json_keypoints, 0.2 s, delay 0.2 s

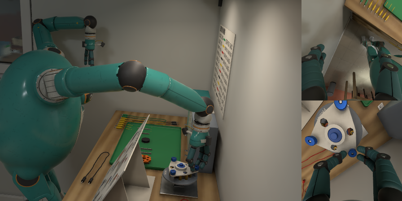R 503 -464 100, 0 0 -100, 90 43 0, 24, tips 0 -21 146, 12 20 146, -12 20 147. L 253 375 299, 0 0 -100, 0 -100 0, 126, tips 0 75 145, 12 -74 147, -12 -74 147. Base. Camera -59 -1386 691, 35 88 -31, 94 -34 7
{"right": {"points": [503.2, -464.3, 220.2, 483.5, -473.6, 100.1, 523.3, -454.8, 100.2], "thumb": [0.0, -21.1, 145.6], "index": [11.5, 20.4, 146.2], "middle": [-11.5, 19.8, 146.7]}, "left": {"points": [252.6, 375.0, 418.5, 252.8, 302.2, 298.3, 252.8, 448.3, 298.7], "thumb": [0.0, 75.1, 145.4], "index": [11.5, -74.0, 146.6], "middle": [-11.5, -74.0, 146.6]}, "base": [0.0, 0.0, 0.000]}

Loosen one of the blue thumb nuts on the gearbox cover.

{"right": {"points": [503.2, -464.2, 220.2, 489.4, -471.4, 100.2, 517.3, -457.0, 100.2], "thumb": [0.0, -16.1, 145.6], "index": [11.5, 10.4, 146.2], "middle": [-11.5, 14.8, 146.7]}, "left": {"points": [252.3, 375.3, 418.6, 252.6, 302.6, 298.4, 252.6, 448.7, 298.8]}, "base": [-0.2, 0.1, 0.000]}
